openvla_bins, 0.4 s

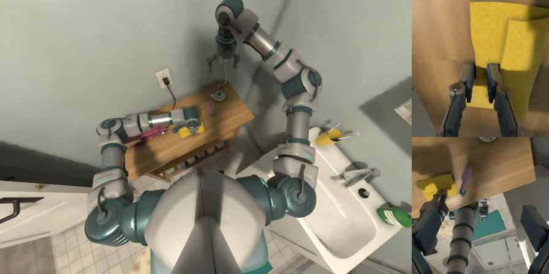R 71 -293 661, 0 36 93, 99 -13 5, 96. L -76 -33 902, -3 30 95, -37 -89 27, 16. Base. Head -8 69. Camera 1667, 0 -36 -93

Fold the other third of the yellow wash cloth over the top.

128 128 128 128 128 128 255 125 121 131 128 128 128 13 128 128 128 128 128
